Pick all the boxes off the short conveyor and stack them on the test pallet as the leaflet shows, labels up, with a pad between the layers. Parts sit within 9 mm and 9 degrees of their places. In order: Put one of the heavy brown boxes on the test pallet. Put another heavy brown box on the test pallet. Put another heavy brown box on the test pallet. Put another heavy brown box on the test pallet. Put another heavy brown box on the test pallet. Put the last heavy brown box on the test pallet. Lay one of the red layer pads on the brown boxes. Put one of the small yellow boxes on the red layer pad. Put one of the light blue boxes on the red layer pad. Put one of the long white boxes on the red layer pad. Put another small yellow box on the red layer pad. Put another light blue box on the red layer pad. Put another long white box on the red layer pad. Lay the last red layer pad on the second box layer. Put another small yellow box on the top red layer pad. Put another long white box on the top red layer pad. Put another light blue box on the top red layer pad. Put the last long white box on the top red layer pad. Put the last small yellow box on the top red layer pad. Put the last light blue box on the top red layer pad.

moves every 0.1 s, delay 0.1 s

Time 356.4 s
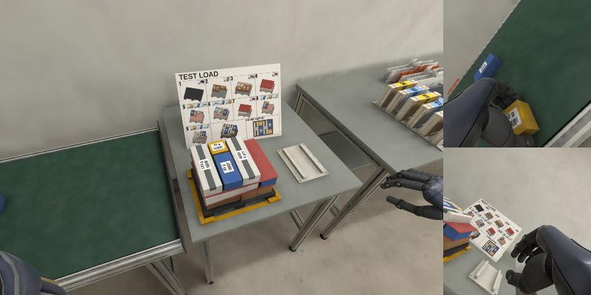C546 R601607313463570561464429560021t515528624i521565626m504564625r487565622l473567610e582627224 L331651272488599498514500401058t515490625i521417626m504417625r487417622l473420610e409622248

Lt500497500i500504500
Li500502500m499500500r500505500l500503500
Lt500490499i500504499m500501500
Lt500484498i500507499m500503499r500502500
Lt500483497i500508499m500504499r500502499
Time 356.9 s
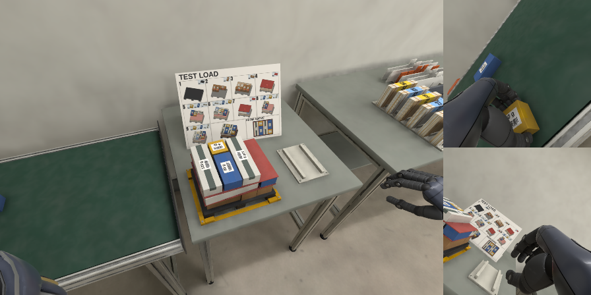C546 R601607313463570561464429560021t515528624i521565626m504564625r487565622l473567610e582627224 L331651272488599498514500401050t516487625i521422625m504421625r487423622l473423609e409622248

Lt500482497i500511499m500506499r500503499l500503500
hold
Lt500485498i500510499r501502500l500503500
Lt499487499i500508499
Lt499489499m500504500
Lt499490499i500506499m500503500
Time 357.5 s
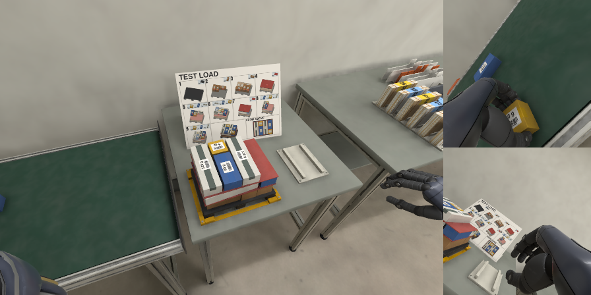C546 R601607313463570561464429560021t515528624i521565626m504564625r487565622l473567610e582627224 L331651272488599498514500401049t516486624i521422626m504422625r488422622l473426609e409622248

L500495499t500491499r500501500
L499489499t500492499i500505499
L499480499
L501472499i500504500
L505464501t500490499i500505500
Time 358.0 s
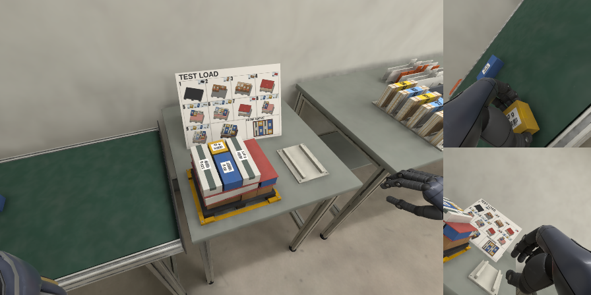C547 R601607313463570561464429560021t515528624i521565626m504564625r487565622l473567610e582627224 L331646272488599498514500401050t515487624i521423625m504422625r488422622l473427609e408621248

L511460503t500489499
L524465509
L536473515t500490499
L545482518t500491499
L548488519
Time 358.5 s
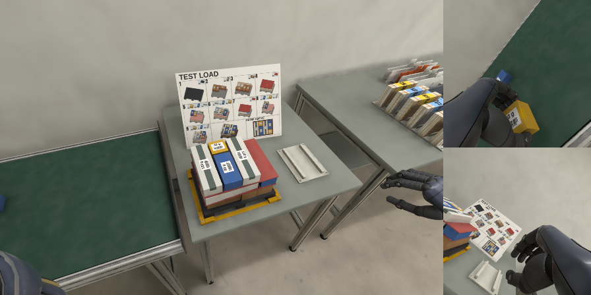C546 R601607313464570561464429560021t515528624i521565626m504564625r487565622l473567610e582627224 L341628277488599498514500401049t515487624i521422626m504422625r488422622l473427609e408621250

L549490519i499505499
L548490518t500492499
L548490518
L548491519t500491499
L548492519t500489499
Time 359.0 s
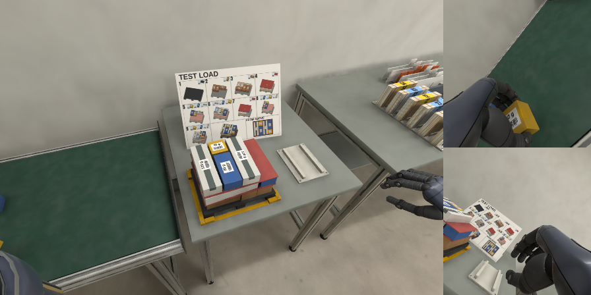C547 R601607313464570561464429561021t515528624i521565626m504564625r487565622l473567610e582627224 L367622287488599498515500401050t515487624i521423625m504422625r488422622l473427609e422628253

L547491518
L546491518
L547491519e513504497
L548490519e506502492
L547489517e497500489
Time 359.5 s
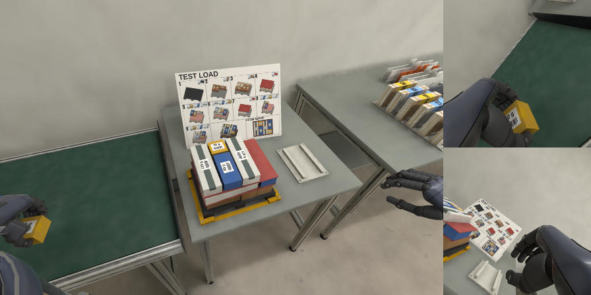C547 R601607313463570561464429561021t515528624i521565626m504564625r487565622l473567610e582627224 L395617299488599498514500401049t515487624i521422625m504422625r488422622l473427609e432631251

L547489518e487497490
L547490520e475494494
L545490519e460487498
L543490516e444477504
L543490516t500491499e433463518
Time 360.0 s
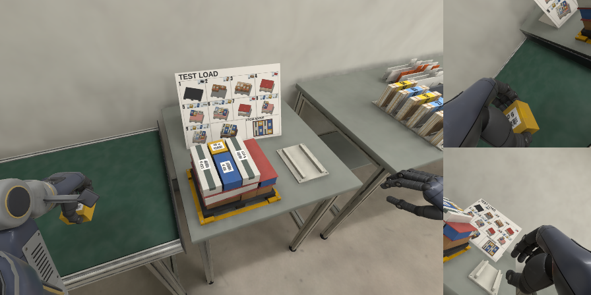C547 R601607312463570561464429560021t515528624i521565626m504564625r487565622l473567610e581627224 L418612308488599498514500401049t515487624i521422625m504422625r488422622l473427609e422628249

L545491517e431447538
L547493517500499499500i501505500e444437555
L547494517e466435566
L549494517500499499500e489437571
L551495516500498499500t500492499e509442571
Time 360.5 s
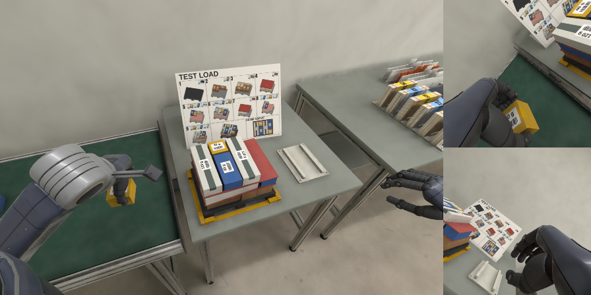C547 R601607313463570561464429560021t515528624i521565626m504564625r487565622l473567610e582627224 L446607318487599498516500401049t515487624i521422626m504422625r488422622l473427609e392593279

L551496515i500504499e525451565
L550497515501498499500t500493500e535460557
L550498515501498499500e541463548
L551498515500498499500t501491500e545460540
L550499514500498499500t501490499i499505500e546458532
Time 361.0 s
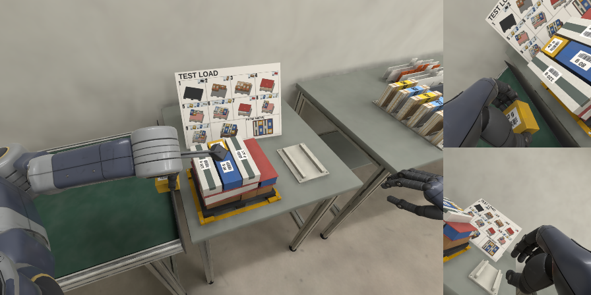C547 R601607312463570561464429561021t515528624i521565626m504564625r487565622l473567610e582627224 L471606326488599497519500402049t515487624i521423625m504423625r488422622l473427609e406574305

Re500500500 L549499513500498500500e548458526
L549499513500498500500e548460520
L549498514501498499500t500492499e550462513
L548498515501498499500t499493499i500505499e550463507
L548498515500498499500i500504500e550477503
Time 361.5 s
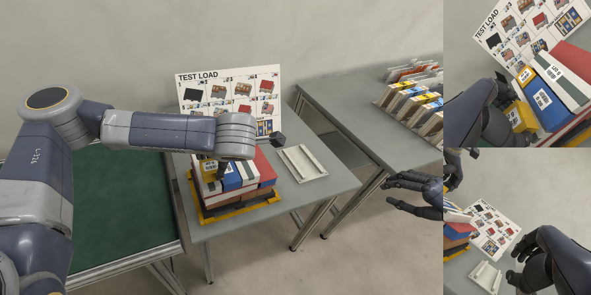C547 R601608312463570561464429560021t515528624i521565626m504564625r487565622l473567610e581627224 L498607334488599497523500403049t516486624i521422626m504422626r488422622l473427609e433552318

L549497515500498499500t499493500
L549499515501498499500t500492500r499501500
L547501514501498499500t500493500e548505496
L543501512501498500500
L535506509t500494499
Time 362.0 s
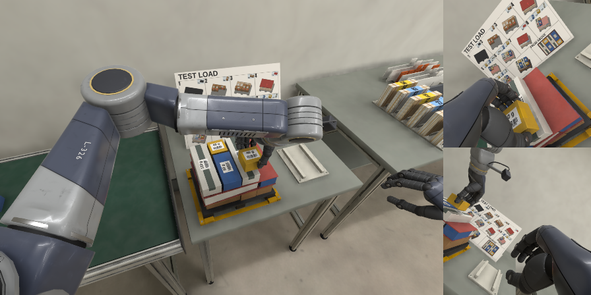C547 R600607312463570561464429561021t515528624i521565626m504564625r487565622l473567610e581627223 L525606342488599496527499404049t515487625i521422626m504423626r487423622l473427609e460547318

L524515506500499500500i500503499m501502499
L512520503t500495499
L503520500t500494499e506510499
L499516499501500499500t500491500i500504500
L498510499t501487499i500506499m500503499r501502499
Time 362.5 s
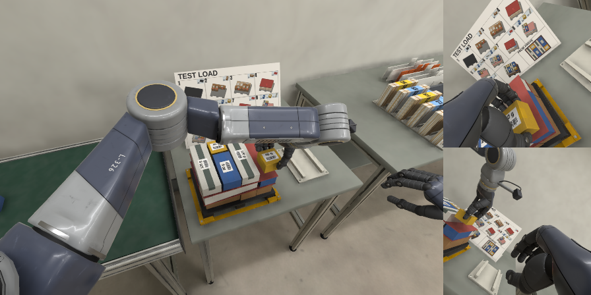C547 R600607312463570561464429560021t515528624i521565626m504564625r487565622l473567610e581627224 L537615346488599496529499404050t515487624i521423625m504423625r487423622l473427609e473553315

L498505499t501486499m500504499
Lt500488498i500507499
Lt500489499i500506500r500501500
hold
Lt500490499
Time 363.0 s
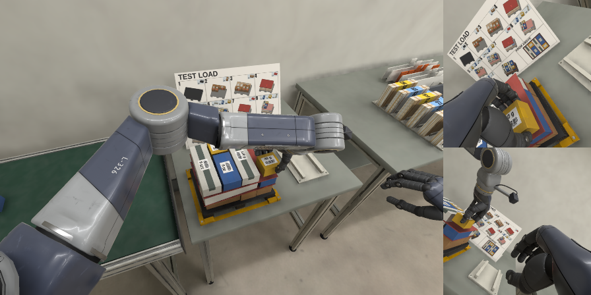C547 R600607312463570561464429560021t515528624i521565626m504564625r487565622l473567610e581627224 L537617346489599496529500404049t516486624i521423625m504423625r488423621l473427609e473554316

Lt499491499i500505499r500501500
Lt499492499
L498499498m500503500
Li500504500
L498499499t500490500
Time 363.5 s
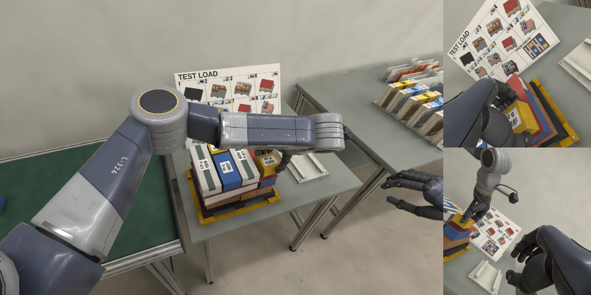C547 R600607312463570561464429560021t515528624i521565626m504564625r487565622l473567610e581627224 L537617345489599496529500404049t515487624i521423625m504423625r487423621l473427609e472554316

Lt501491500
hold
L499500499t500493499
L498503499
L497506499
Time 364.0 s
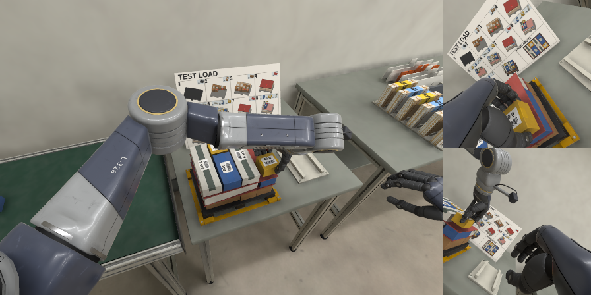C547 R600607312463570561464429560021t515528624i521565626m504564625r487565622l473567610e581627224 L537617345489599496529500404049t516487625i521422626m504423625r487423621l473427609e472554316

L497508499
L498507499m500502499
L499505499
L499503499
Lt500491499m500503499
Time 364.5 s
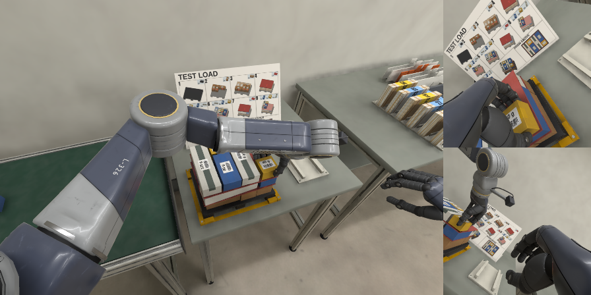C547 R600607312463570561464429560021t515528624i521565626m504564625r487565622l473567610e581627224 L536621345489599496529500404049t516487624i521423626m504423625r487423621l473427609e472557316

Lt500490499
hold
Lt500491499
hold
Lt500494500i500503500m500502500
Lt500499500i500501500m500501500r500501500
Lt500501500i500499500m500499500r500499500l500499500
Lt500502500i500497500m500497500r500497500l500497500
Lt500503500i500496500m500496500r500496500l500496500
Lt500505500i500493500m500494500r500493500l500492500
Lt500507500i500492500m500492500r500491500l500488500
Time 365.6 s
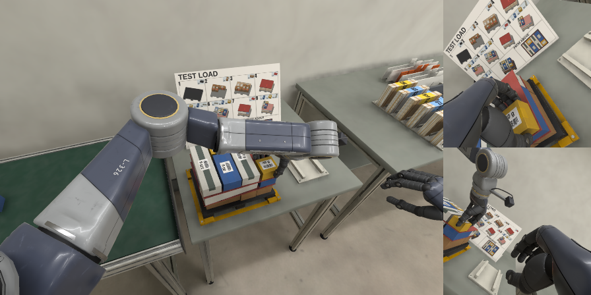C547 R600607312463570561464429560021t515528624i521565626m504564625r487565622l473567610e581627224 L536621345489599496529500404056t516490624i521419626m504419625r487420621l473423610e472557316

Lt500504500
hold
Ll500497499
Lt499500500
hold
hold
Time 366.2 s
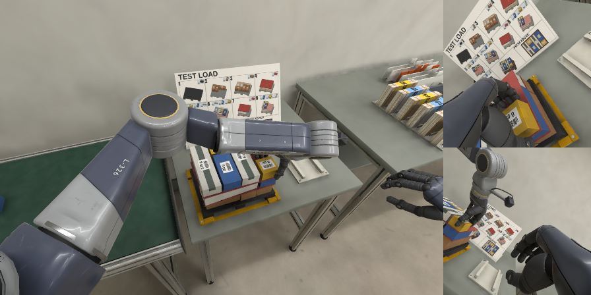C547 R600607312463570561464429560021t515528624i521565626m504564625r487565622l473567610e581627224 L536621345489599496529500404068t515495624i521412626m504412625r487412621l473410609e472557316

L499495499t500502500i500498500m500497500r500497500l500498500
L499489499t500504500i500496500m500495500r500496500l500497499
L499480499m500496500r500496500l500497499e500487499
Re501500500 L496473499
L484470498
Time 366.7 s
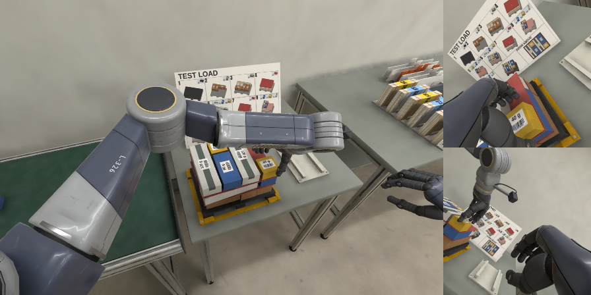C547 R600606312463570561464429560021t515528624i521565626m504564625r487565622l473567610e581626224 L536614345489599497529500404075t515498625i521408626m504408625r487408622l473408608e472553316

L470473496500500499500
L457485494
L449495493500499498500
L447500493e448497503
L446500493500499499500
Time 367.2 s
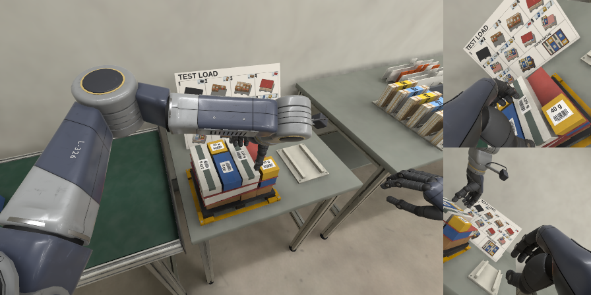C547 R600607312463570561464429560021t515528624i521565626m504564625r487565622l473567610e581627223 L514606343491600497530500405076t515499624i521408626m504408625r487407621l473406607e448547319

L446500493501499499500e447495494
L446501493501499498500
L445502493
L444502494500499499500e445498480
L444502494500499499500
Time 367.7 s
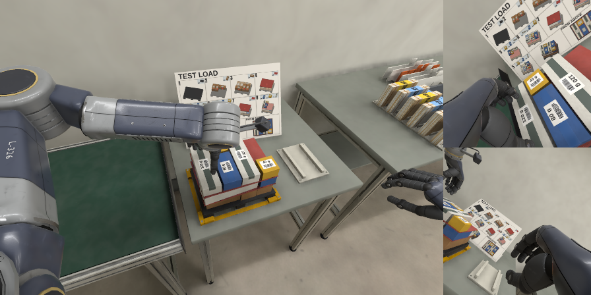C547 R601607312463570561464429560021t515528624i521565626m504564625r487565622l473567610e582627223 L484607340494600498531500405076t515499624i521408626m504408625r487407621l473406607e418545312

L445503494500499499500e446498469
L446504495
L446504497500499499500e453500459
L446506498
L447508498500499499500e462502452
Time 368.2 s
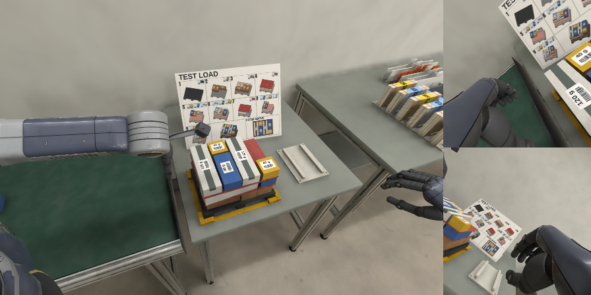C547 R601607312463570561464429560021t515528624i521565626m504564625r487565622l473567610e581627224 L455610338496600498532500405076t515499624i521408626m504408625r487407621l473406607e391546291

L447510497
L447510497501498500500e473503450
L447510497
L447509497500499500500
L447509497500499500500e488502453
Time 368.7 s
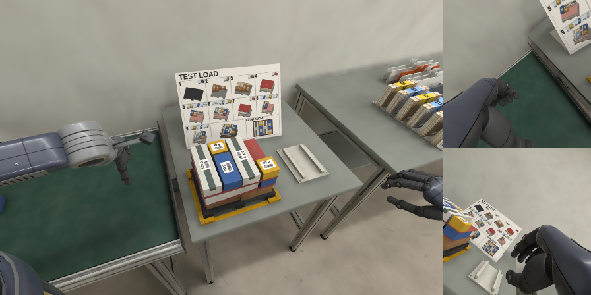C547 R601607312463570561464429560021t515528624i521565626m504564625r487565622l473567610e582627224 L429615337497600499534500406076t515499624i521408626m504408625r487407621l473406607e378547269

L448510498501498500500
L448509499e495502463
L448509500500498499500
L447509499e499500474
L447509498
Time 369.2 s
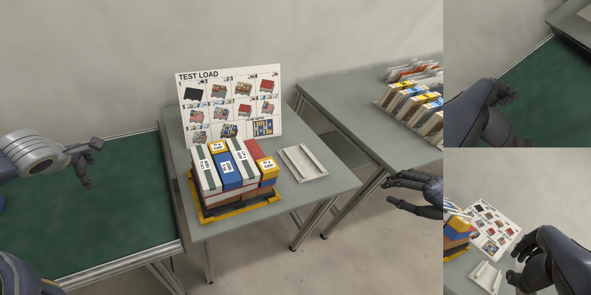C547 R601607312463570561464429560021t515528624i521565626m504564625r487565622l473567610e582627224 L398621337498600498537499407076t515499624i521408626m504408625r487407621l473406607e374549245

L447509497501499500500
L448510496501498500500e501504485
L449509497
L449508498500499500500
L449509499501498500500e499510499
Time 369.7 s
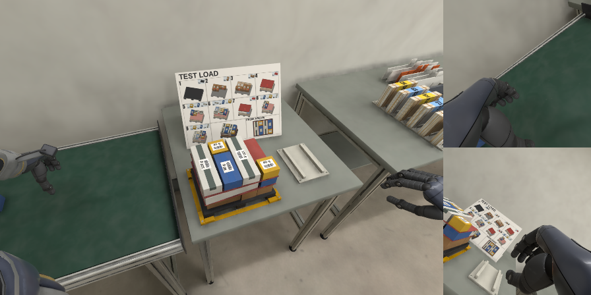C547 R601607312463570561464429560021t515528624i521565626m504564625r487565622l473567610e582627224 L372626337499600499539499408076t515499624i521408626m504408625r487407621l473406607e374550238

L449511499501498500500
L448511498
L449511498500499500500
L453508497
L459507497e500516510
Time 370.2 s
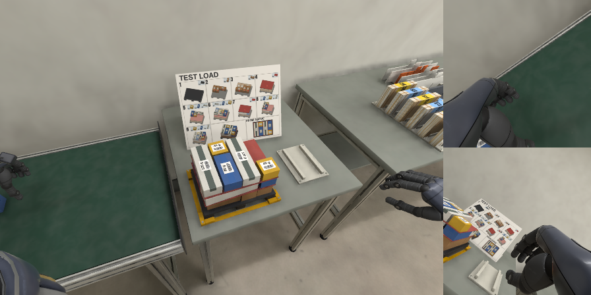C547 R601608312463570561464429560021t515528624i521565626m504564625r487565622l473567610e581627224 L342633336500600499541499409076t515499624i521408626m504408625r487407621l473406607e374563240

L468505498501499501500
L475503498
L483501499
L491501499500500500500
L497500499
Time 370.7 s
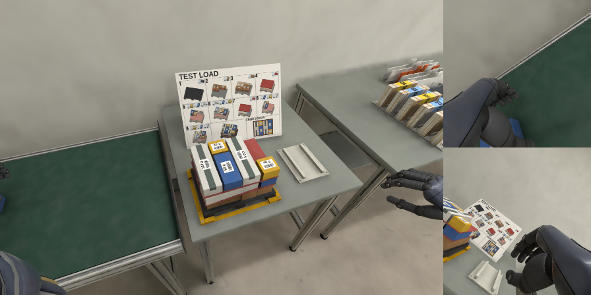C547 R601607312464570561464429560021t515528624i521565626m504564625r487565622l473567610e582627224 L329635336500600500542500409076t515499624i521408626m504408625r487407621l473406607e374567244

hold
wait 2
L500498499
B498504500
B493515500
B486528500
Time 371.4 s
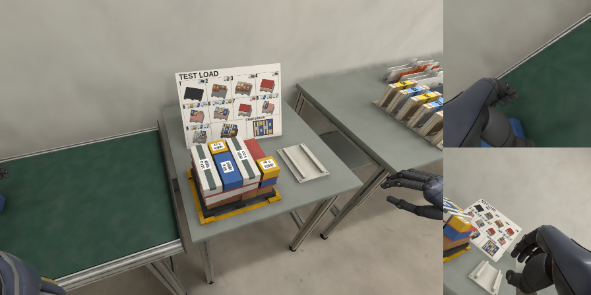C547 R601607312463570561464429561021t515528624i521565626m504564625r487565622l473567610e581627224 L329634336500600500542500409076t515499624i521408626m504408625r487407621l473406607e374567244

B480539500
B478543500
B480539500
B485528500
B493514500
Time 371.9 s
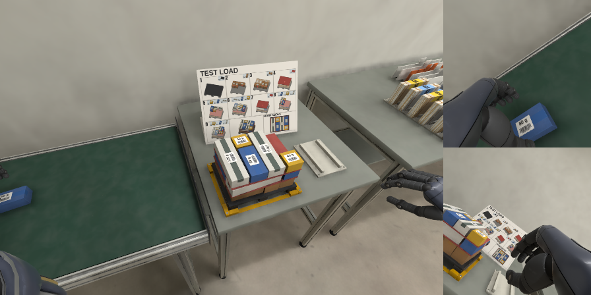C546 R601606312464570561464429560021t515528624i521565626m504564625r487565622l473567610e584627224 L329635336501600500542500409076t515499624i521408626m504408625r487407621l472406607e376567245

hold
hold
hold
hold
hold
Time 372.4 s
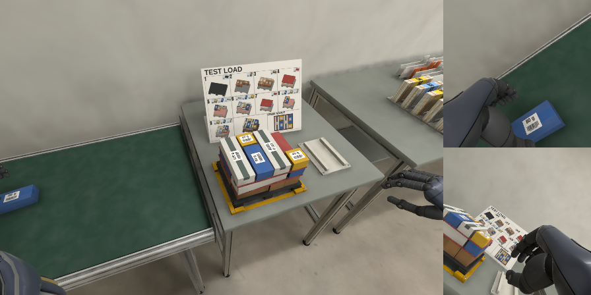C547 R601607312463570561464429561021t515528624i521565626m504564625r487565622l473567610e581627223 L329634336500600500542500409076t515499624i521408626m504408625r487407621l473406607e373567244

hold
hold
hold
L502502499
L501508499
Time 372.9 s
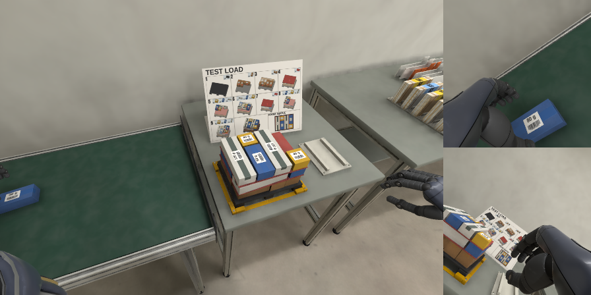C547 R601607313464570561464429561021t515528624i521565626m504564625r487565622l473567610e582627224 L329634336500600500542500409076t515499624i521408626m504408625r487407621l473406607e374567244

L501515499
L503520500
L503521500
L503520500
L502517499
